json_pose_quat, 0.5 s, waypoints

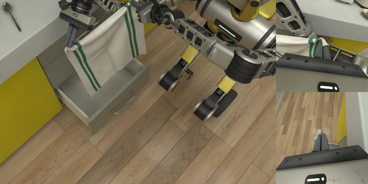R 546 -379 885, 71 19 -68, 25 -97 -1, 2. L 245 -336 883, -9 -89 -44, -100 10 0, 2. Camera 829 137 1765, -33 -22 -92, -68 73 6
{"right": {"position": [0.546, -0.379, 0.885], "rotation": [0.054, -0.910, -0.115, -0.395], "gripper": 0.002}, "left": {"position": [0.245, -0.336, 0.883], "rotation": [0.390, 0.570, -0.630, 0.356], "gripper": 0.002}}

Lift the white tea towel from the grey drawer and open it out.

{"right": {"gripper": 0.000}, "left": {"rotation": [0.391, 0.569, -0.630, 0.355], "gripper": 0.000}}
